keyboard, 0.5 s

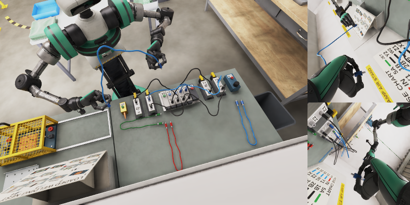R -291 651 331, 88 0 -47, 47 0 88, 2, tips 17 34 106, 20 57 108, 7 45 63, -10 43 56, -22 41 51. L -16 557 477, 52 0 -85, 85 0 52, 2, tips 18 -34 106, 19 -58 108, 6 -45 63, -11 -43 56, -22 -42 51. Base. Camera 992, -8 89 45, 100 9 0

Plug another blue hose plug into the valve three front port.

R> x2 L> x2 B -5 74 8.5
